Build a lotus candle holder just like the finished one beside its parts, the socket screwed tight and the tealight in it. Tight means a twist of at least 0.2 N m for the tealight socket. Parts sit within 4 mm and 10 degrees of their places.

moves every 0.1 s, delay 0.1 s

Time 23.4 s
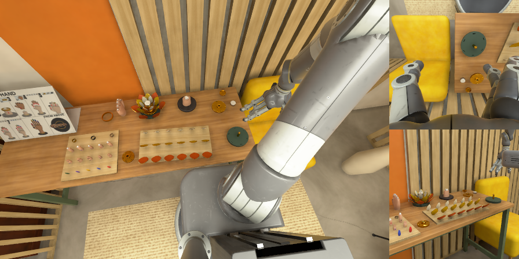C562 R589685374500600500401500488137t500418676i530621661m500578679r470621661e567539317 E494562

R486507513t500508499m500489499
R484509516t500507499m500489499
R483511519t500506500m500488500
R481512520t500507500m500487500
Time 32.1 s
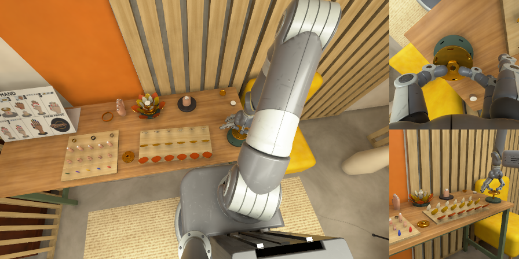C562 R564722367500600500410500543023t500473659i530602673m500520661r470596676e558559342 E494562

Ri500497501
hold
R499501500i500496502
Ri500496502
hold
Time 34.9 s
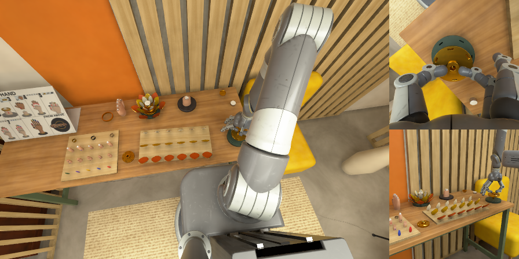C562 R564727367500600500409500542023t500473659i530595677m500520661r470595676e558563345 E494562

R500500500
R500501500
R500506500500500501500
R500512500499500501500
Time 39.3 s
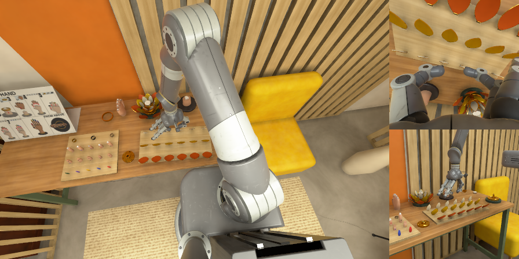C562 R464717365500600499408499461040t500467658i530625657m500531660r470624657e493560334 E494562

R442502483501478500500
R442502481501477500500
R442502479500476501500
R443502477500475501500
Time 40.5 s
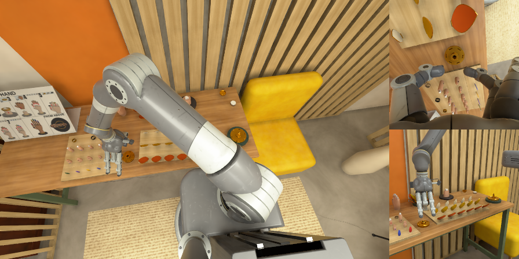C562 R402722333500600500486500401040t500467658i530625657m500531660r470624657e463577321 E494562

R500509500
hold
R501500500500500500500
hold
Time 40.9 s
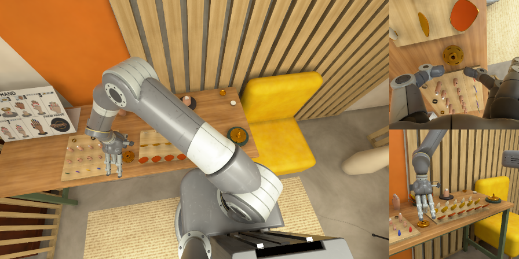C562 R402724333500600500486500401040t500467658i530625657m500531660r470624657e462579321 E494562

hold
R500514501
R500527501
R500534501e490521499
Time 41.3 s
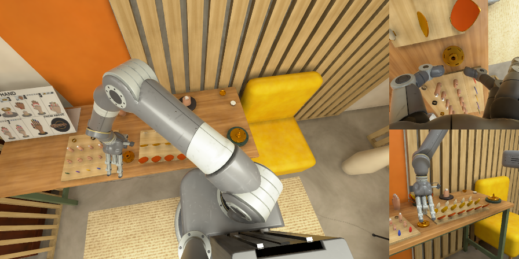C562 R402730333500600500486500401040t500467658i530625657m500531660r470624657e461583321 E494562

R499532501
R500525499
R501517500
R500509500
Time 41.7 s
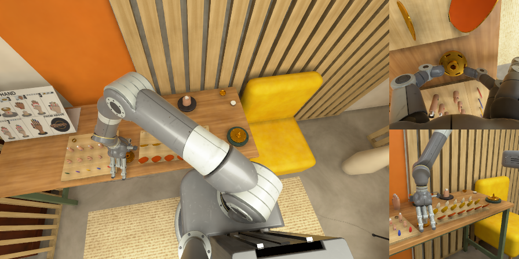C562 R402740333500600500486500401040t500467658i530625657m500531660r470624657e457592321 E494562

hold
hold
Rt500505500m500496500
Rt500506500m500495500
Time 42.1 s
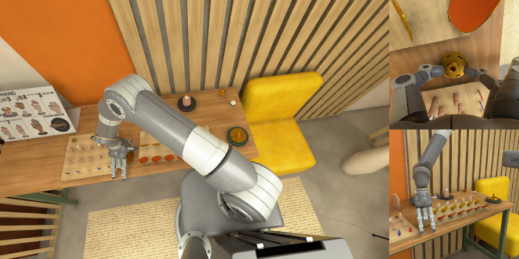C562 R402741333500600500486500401039t500468658i530625657m500530660r470624657e457592321 E494562

Rm500495500
Rm500495500
Rt500502500m500495500
Rt500502500m500495500
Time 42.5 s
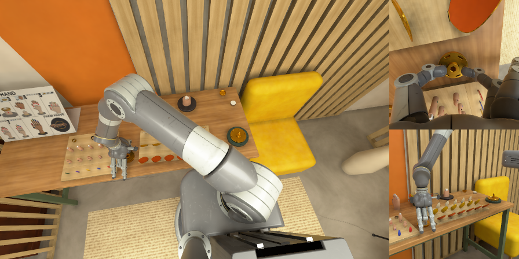C562 R402741333500600500486500401027t500473658i530625657m500524660r470624657e457592321 E494562

Rt500503500m500495500
Rt500504500m500495500
Rt500504500m500495500
Rt500499500m500499500
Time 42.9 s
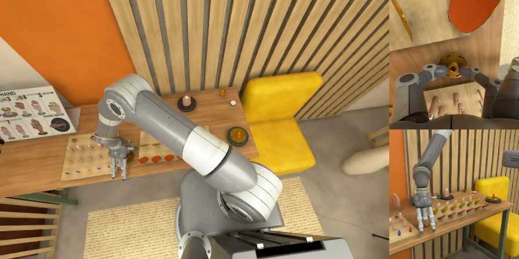C562 R402741333500600500486500401020t500475659i530625657m500519661r470624657e457592321 E494562

Rt500502498i500498502m500495497r500499501
Ri500496504r500497502
Rt500504498m500494498r500496503
R500500501i500496503m500494498r500496503
R500499501t500505498i500497503m500493497r500493506
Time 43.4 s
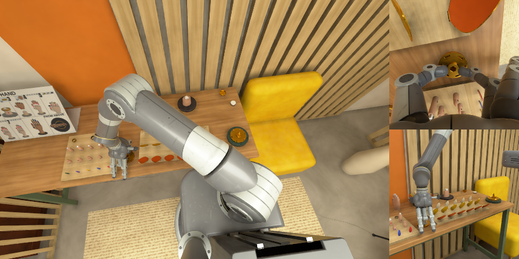C562 R402741333500600500486500401020t500475658i530621661m500518660r470620660e457592321 E494562

R500498500t500506498i500496503m500492497r500493505
Rt500506497i500494504m500491496r500493505
R500499500
Rt500507497i500494504m500489495r500495503
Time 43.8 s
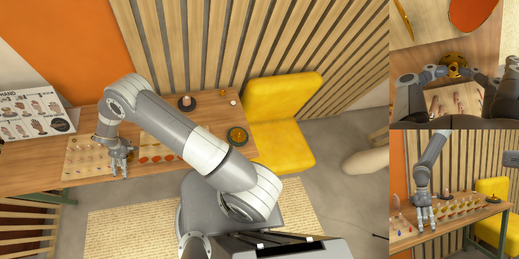C562 R402740333500600500486500401020t500475658i530614665m500518661r470613666e457591321 E494562

Rt500508496i500493505m500488494r500494504
hold
R500499500t500509496i500494504m500487493r500495503
R500490500
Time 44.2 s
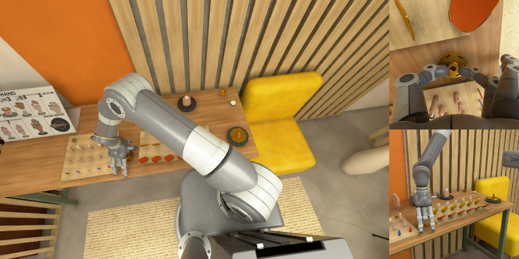C562 R402740333500600500486500401019t500475658i530608670m500518661r470607670e458591321 E494562

R501478501t500510495i500496502m500485492r500496502
R504466508500501500500i500496502m500484492r500496502
R511460516500503500500t500511494i500495502m500484491r500496503
R524464526500506500500i500495502m500483491r500496502
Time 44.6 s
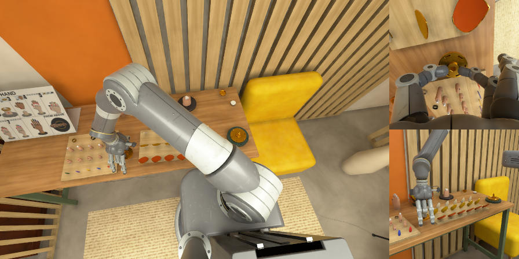C562 R404726337499600500484500401019t500476659i530603672m500518661r470603672e463580322 E494562

R538473532500508499500t500512494i500496502m500482490r500496502
R548483531499510499500i500496502r500496502
R552490528499511500500m500481490r500496502
R555494525500511500500i500497502
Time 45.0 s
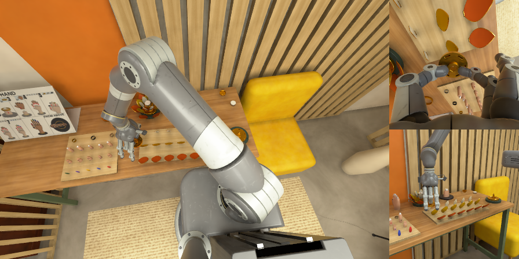C562 R423717350499600500470500405019t500476659i530598675m500518661r470598675e476568329 E494562

R556496523500512499500
R557497521500513499500
R558499519500513500500
R559500517500514500500
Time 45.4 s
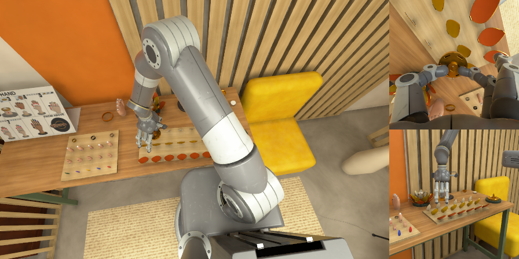C562 R449715360500600500452500412019t500475659i530596676m500518661r470596676e490561334 E494562

R559500515500514499500e528486506
R559500514499515499500i500499500r500498501e529488506
R559500513499516500500
R560501511500516500500
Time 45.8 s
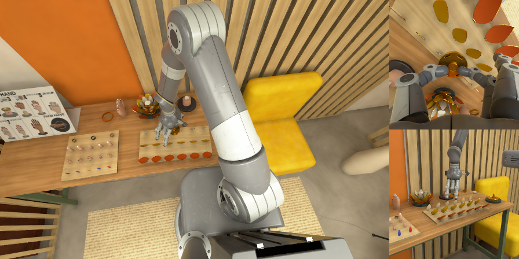C562 R475715367500600500432499426019t500475659i530595676m500518661r470595676e503557338 E494562

R560501510500517499500
R559502508500518499500
R560502507500518500500
R561502507500519500500
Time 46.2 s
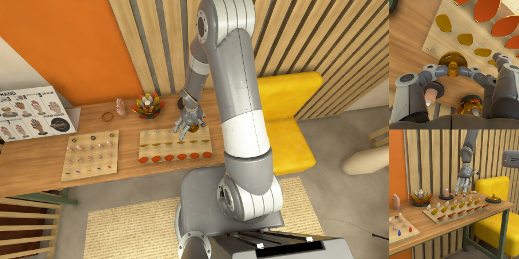C562 R502716371500600500415500447019t500475659i530595676m500518661r470595676e519555341 E494562

R561502505500520500500
R560502503500520499500
R560502501500520499500
R561503499500521500500
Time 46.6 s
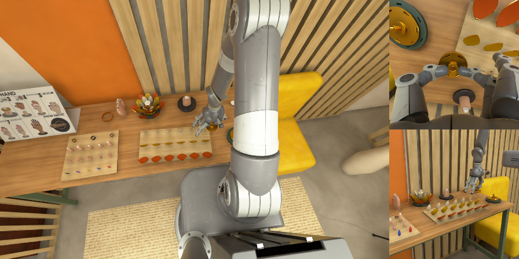C562 R529716373500600500403500476019t500475659i530595676m500518661r470595676e535554342 E494562

R561503497500522500500
R560503493500522500500
R556504491500521500500
R545507489500518499500
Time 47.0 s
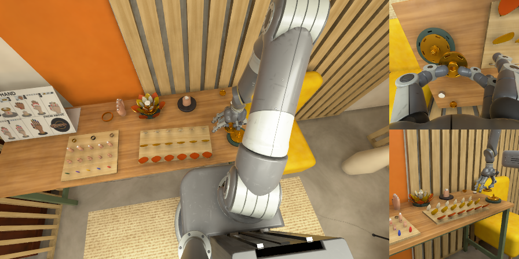C562 R555717370499600500400499510019t500475659i530595676m500518661r470594676e554555341 E494562

R533509489500513499500
R517511493500507500500
R505511497
R500507500
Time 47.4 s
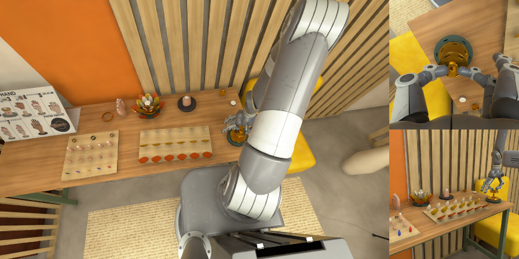C562 R564722367499600500403499523019t500475659i530595676m500518661r470594676e560558341 E494562

R499503500500500499500
hold
hold
hold
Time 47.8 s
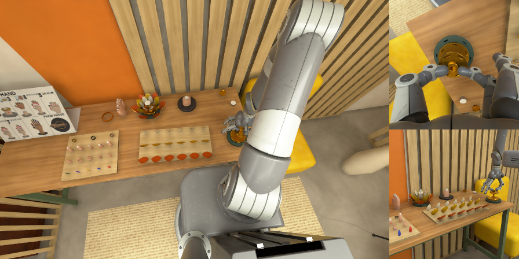C562 R564722367500600500403500523019t500475659i530595676m500518661r470594676e559559342 E494562

hold
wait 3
R499502501501500500500
R499504501
R499505501
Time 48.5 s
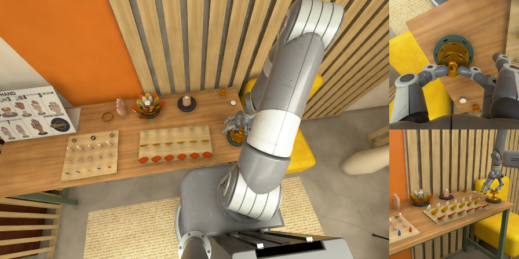C562 R564723367500600500403500523019t500475659i530595676m500518661r470594676e559559342 E494562

R500506501501499499500
R500506500
R500505499500500500500
R500504500
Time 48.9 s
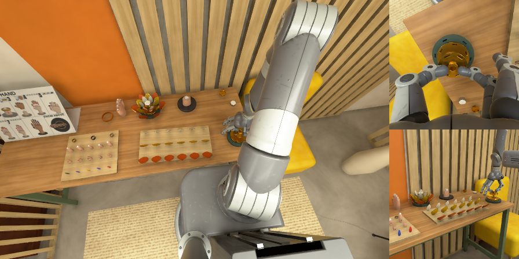C562 R564725367501600501402501522019t500475659i530595676m500518661r470594676e559561344 E494562

R500504500
R500504500
R500504500
R500504500
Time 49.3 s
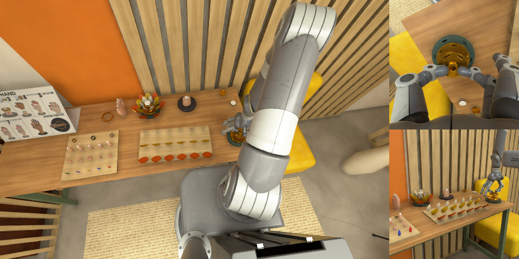C562 R564727367501600501402500522019t500475659i530595676m500518661r470594676e559562345 E494562

R500503500
hold
R500501500
hold
hold
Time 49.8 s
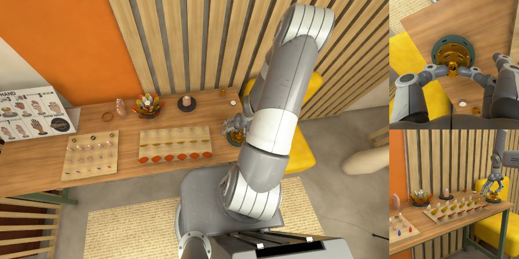C562 R564727367501600501402500522019t500475659i530595676m500518661r470594676e559563345 E494562

R500505500
R500509500
R500509500
R500506500t500510495m500486493
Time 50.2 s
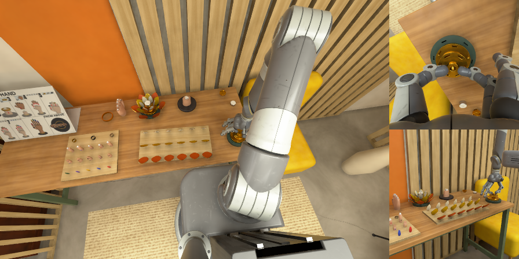C562 R564730367501600501402500522019t500475659i530595676m500518661r470594676e559565347 E494562

R500503500t500503499m500495498
Rt500499500m500501500
Rt500498500m500502500
Rt500496500m500504500
Rt500494500i500504498m500507500r500504498
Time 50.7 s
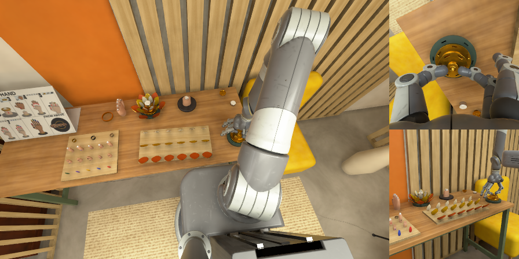C562 R564731367501600501402500522022t500474659i530595676m500519661r470594676e559566347 E494562

Rt500495499i500515492m500509499r500516491
Rt500497499i500520489m500506499r500523487
Rt500499499i500520488r500520488
Ri500515489r500515489
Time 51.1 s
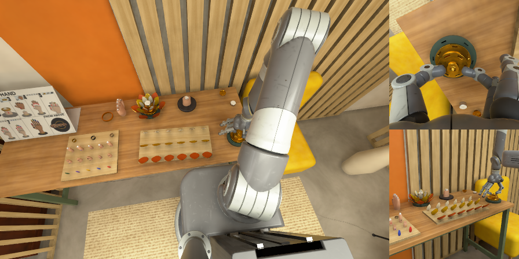C562 R564731367501600501402500522034t500470658i530614666m500527660r470616665e559566347 E494562

Rt500501500i500510492r500507494
Rr500505496
Ri500505496r500505496
Ri500503497
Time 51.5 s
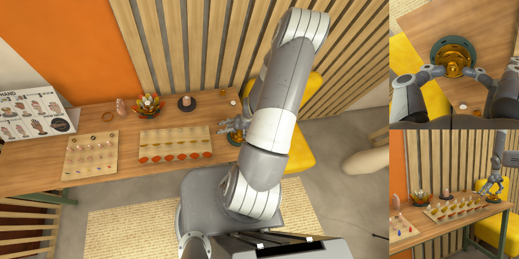C562 R564731367501600501402500522034t500470658i530623659m500527660r470623659e559566347 E494562

Rr500502498
R500499500
R500490500i500501499r500502498
R500480500
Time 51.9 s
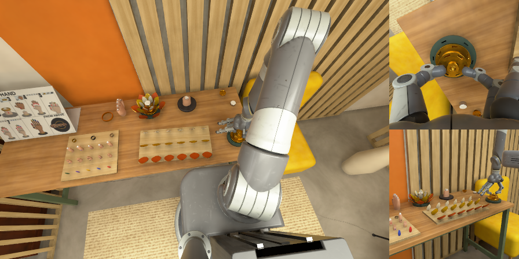C563 R564729367501600501402500522033t500470658i530624657m500527660r470622659e559564346 E494562

R500476499r500503497
R500478499e494478485
R500488500
hold
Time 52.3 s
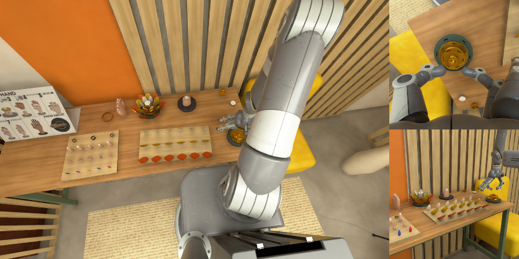C562 R564719367501600502402500522033t500470658i530624657m500527660r470622659e557556341 E494562

R500501500
Rr500504496
hold
Rt500493508i500496504m500508507r500499501
R500502500t500476518i500485512m500527518r500488509
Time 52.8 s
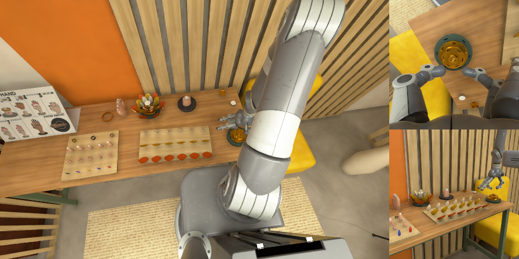C562 R564719367501600501402500522034t500470658i530624657m500527660r470622659e557556341 E494562

Rt500455520i500475517m500549519r500476515
Rt500446511i500472517m500553510r500476515
Rt500463503i500480511r500479511
Rt500479497i500488505r500488505
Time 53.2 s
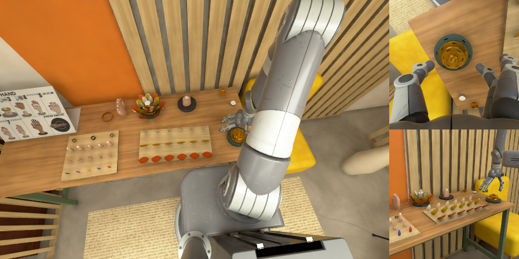C562 R564720367501600501402500522134t500423680i530599675m500580680r470599674e557556341 E494562

Rt500490497m500506498
Rm500502499
E499500
E488500
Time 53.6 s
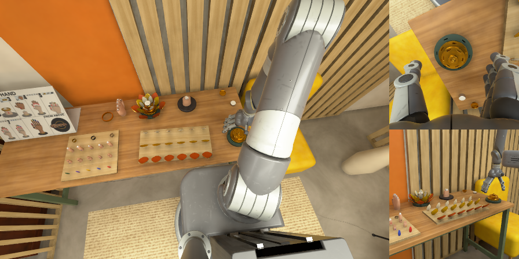C562 R564720367501600501402500522152t500408676i530590678m500590678r470590678e557556341 E494562

E467499
E439499
E410498
E384498
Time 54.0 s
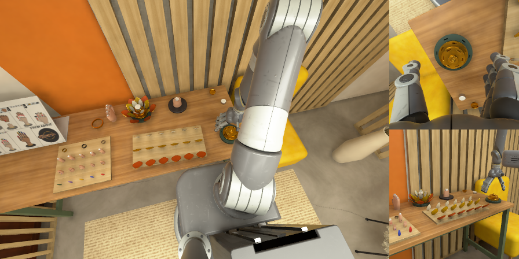C562 R541720376500600501400500505152t500407676i530590678m500590678r470590678e539557349 E484562

E363497
E347497
E337497
E333497
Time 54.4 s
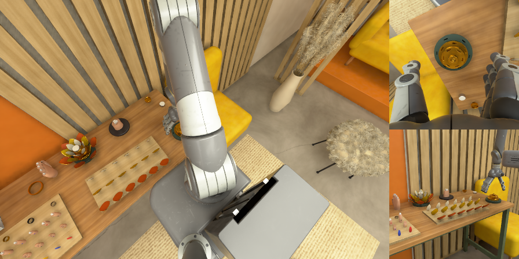C562 R452720374500600501415500447152t500407676i530590678m500590678r470590678e466557350 E449561

E336497
E346497
E363498
E385498
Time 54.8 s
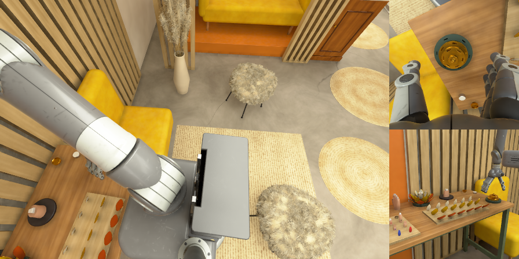C561 R371720308499600501470500405152t500407676i530590678m500590678r470590678e397557299 E408560

E411498
E441499
hold
hold
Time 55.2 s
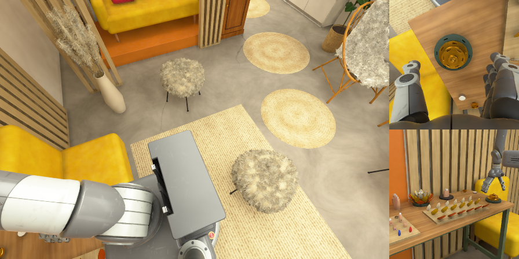C560 R352720255499600500508500400152t500407676i530590678m500590678r470590678e380557257 E387560

hold
hold
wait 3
E504500
E520499
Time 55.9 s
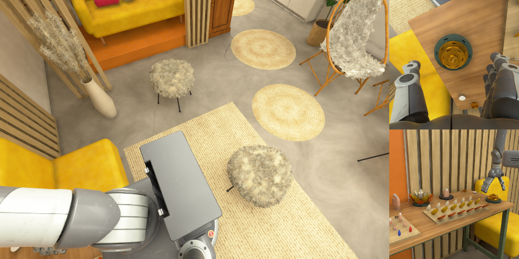C560 R352720252499600500510500401152t500407676i530590678m500590678r470590678e379557254 E385560

E544498
E573497
E601496
E626495
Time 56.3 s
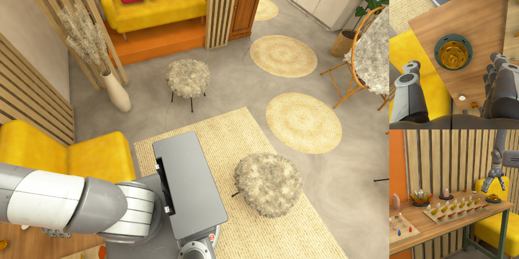C560 R359720282499600501489500401152t500407676i530590678m500590678r470590678e386557278 E397560

E646494
E658494
E665494
E664494
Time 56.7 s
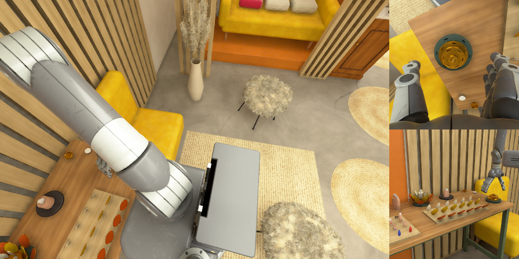C559 R417721356499600501432500427152t500407676i530590678m500590678r470590678e436558337 E434558

E656494
E642495
E622495
E596496
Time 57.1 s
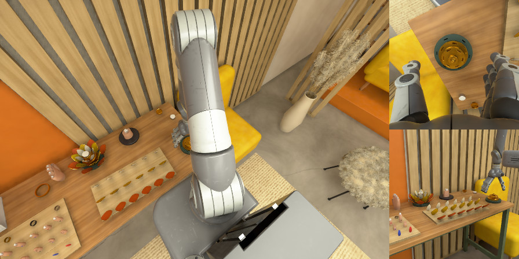C557 R513721380500600501401500486152t500407676i530590678m500590678r470590678e516558353 E473557

E567497
hold
hold
hold
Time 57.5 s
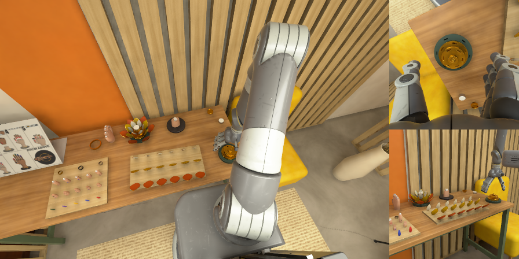C556 R554721370501600501401500515152t500407676i530590678m500590678r470590678e549558343 E489556

hold
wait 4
R500500500
Re500497494
hold
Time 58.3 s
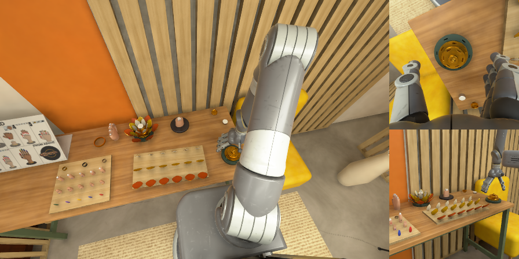C556 R555721369501600501401500516152t500407676i530590678m500590678r470590678e551558342 E490556

Re499498492
Re499499490
Re499499489
Re498499489
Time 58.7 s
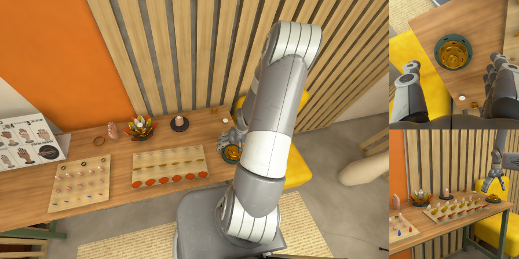C556 R555717369501600501401500516152t500407676i530590678m500590678r470590678e550555339 E490556

Re498500487
Re498501486
Re498501484
Re498502484
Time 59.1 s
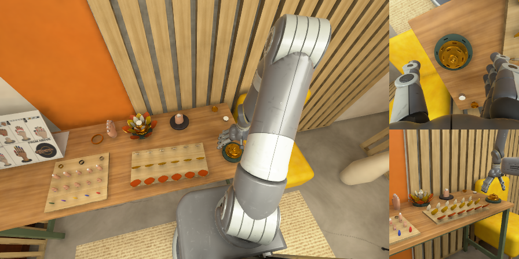C556 R556711369501600501401500516152t500407676i530590678m500590678r470590678e550550334 E490556

Re497503483
Re497504482
Re497505481
Re497505481
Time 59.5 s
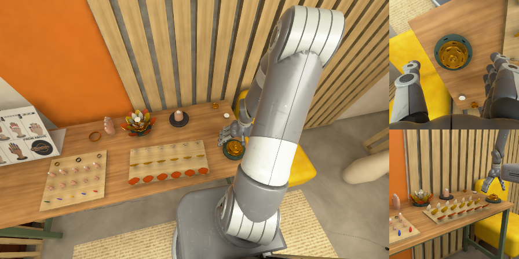C556 R555702369501600501401500516152t500407676i530590678m500590678r470590678e549544327 E490556

Re497506481
Re496506481
R500501500e496507481
Re496508481
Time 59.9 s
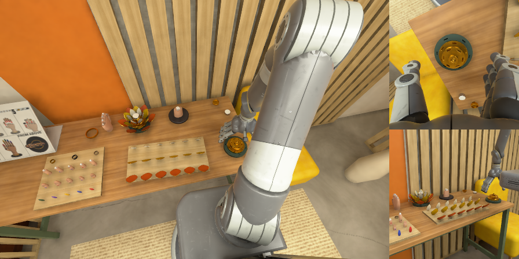C556 R556693369501600501401500516152t500407676i530590678m500590678r470590678e547539320 E490556

Re495509481
Re495509481
Re496510482
Re496510482
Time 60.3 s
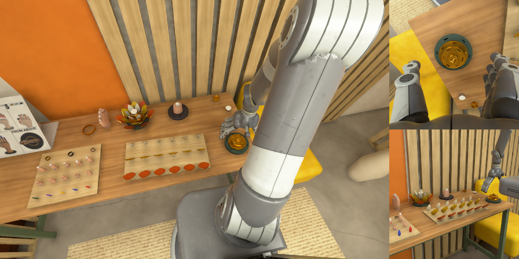C556 R555683369501600501401500516152t500407676i530590678m500590678r470590678e546534313 E490556

Re495511482
Re495512482
Re495512483
R500502500e495511484
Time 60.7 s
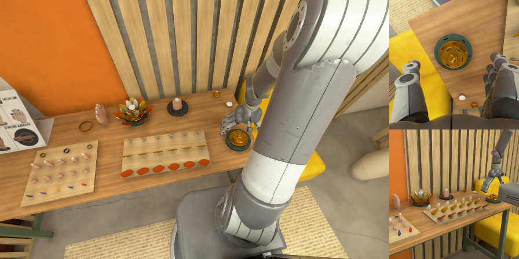C556 R556674369501600501401500516152t500407676i530590678m500590678r470590678e544531306 E490556

Re496510487
Re497508489
Re497506491
Re497505492
